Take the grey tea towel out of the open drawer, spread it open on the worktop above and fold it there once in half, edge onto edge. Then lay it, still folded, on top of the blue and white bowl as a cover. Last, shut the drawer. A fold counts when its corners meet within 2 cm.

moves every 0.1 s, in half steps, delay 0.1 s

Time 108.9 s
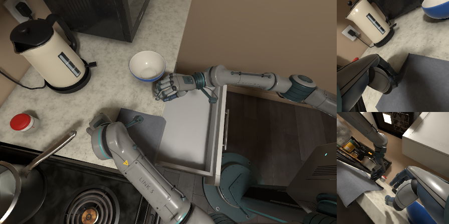C566 R501631324426564478439423482030t516525622i521570623m504570623r488571619l472573608e635627336 L455640292500600500575500434003t515461621i521439622m504446623r487449619l472447607e537606221

L500502500t500496500m500505500
Lt500495500m500505500
Lt500495500
Lt500495500
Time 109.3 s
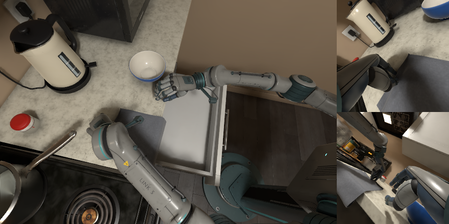C566 R501631324426564478439423482030t516525622i521570623m504570623r488571619l472573608e635627336 L455640292500600500575500434000t515458622i521434623m504450624r487452619l472450606e537606220

Lt500495498i499505499m500503498r500499500l500499500
Lt501490495i499509498m501505497
Lt501485492i499511497m501507496
L500500500t501486493
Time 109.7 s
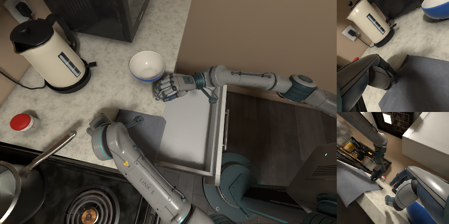C566 R501631324426564478439423482030t516525622i521570623m504570623r488571619l472573608e635627336 L455640292500600500575500434000t516454622i521440622m504451624r487451619l472449606e537606220

L503496501
L506490500
L510484498i500507499
L517486495
